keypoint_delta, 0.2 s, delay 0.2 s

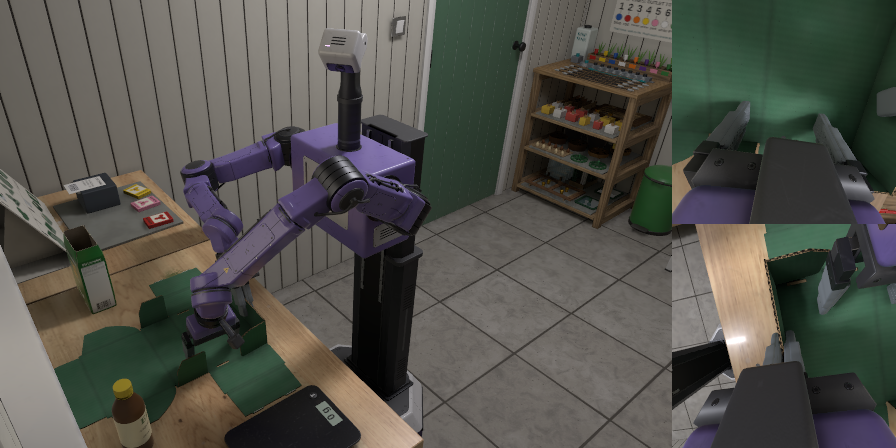R -211 860 1012, 24 91 -34, -81 0 -59, 7. L -278 886 907, -15 97 21, 83 0 56, 93. Base. Camera 904, 0 52 85, 100 -1 0

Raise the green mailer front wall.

R504501502495500496507501505 L502507501503500504495500499 B500500500
